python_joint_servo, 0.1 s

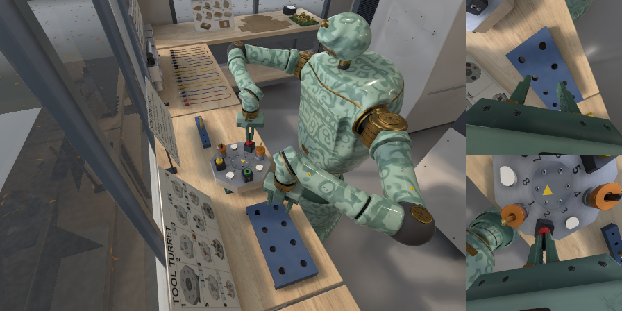R joints 112 27 -100 117 126 -97 48, 408 -71 949, 0 1 -100, 94 -35 0, 7. L joints 97 64 -82 121 130 -116 -39, 431 286 959, 1 0 -100, -71 70 -1, 52. Torso joints 270. Base. Camera 674 628 1621, -18 -66 -73, -96 29 -3
right.servo_j([1.948, 0.467, -1.751, 2.039, 2.199, -1.686, 0.845])
right.gripper.move(0.007)
left.servo_j([1.694, 1.119, -1.434, 2.107, 2.264, -2.027, -0.687])
left.gripper.move(0.052)
torso.move(0.270)
base.move(0.000, 0.000, 0.000)

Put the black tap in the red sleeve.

right.servo_j([1.923, 0.465, -1.761, 2.043, 2.162, -1.673, 0.848])
right.gripper.move(0.000)
